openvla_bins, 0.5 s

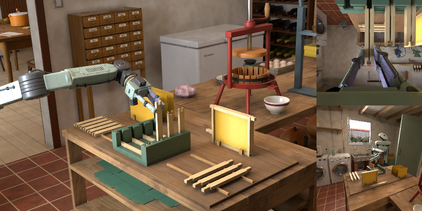R -7 8 1720, 59 60 -54, 78 -23 58, 23. Base. Camera 1583, -5 -95 -31

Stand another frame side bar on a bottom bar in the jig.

130 157 137 128 128 128 1 128 128 128
